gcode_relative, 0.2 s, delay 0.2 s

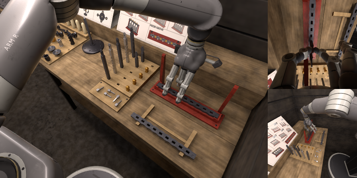R 647 -246 133, -9 1 -100, -98 19 9, 3, tips 0 -14 176, 30 95 176, 0 12 178, -30 94 176. Base. Camera 170 -303 668, 52 33 -79, 47 -88 -6

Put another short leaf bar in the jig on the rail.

G91 G1 X0.3 Y0.9 Z28.7 A0.0 B0.0 C0.0 S16.7
M100 (thumb) 0.0 -3.9 1.1
M100 (index) 0.0 15.1 -8.0
M100 (middle) 0.0 3.4 0.7
M100 (ring) 0.0 16.6 -9.1
